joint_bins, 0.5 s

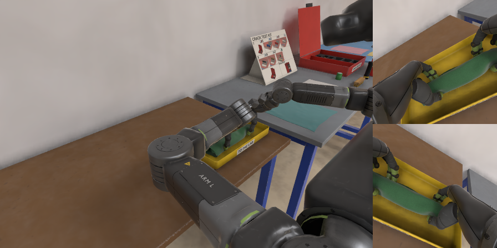R joints 77 72 -70 104 72 -53 37, 542 -334 823, -1 20 -98, 100 3 0, 35, tips 15 23 125, 24 73 126, 6 72 125, -10 40 60, -22 40 56. L joints 93 -6 -90 78 -134 78 -85, 537 -185 825, 1 -20 -98, -100 -4 0, 36, tips 15 -22 125, 24 -73 126, 6 -73 125, -10 -40 60, -22 -40 54. Torso joints 182. Base. Camera 46 420 1353, 65 -58 -50, -67 -75 0

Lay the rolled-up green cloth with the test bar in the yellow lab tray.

128 128 128 128 128 128 128 170 128 126 127 128 131 128 128 133 128 128 128 130 128 128 128 128 128 128 129 128 128 128 172 128 130 128 128 124 127 128 124 128 128 128 130 128 128 130 128 128 128 128
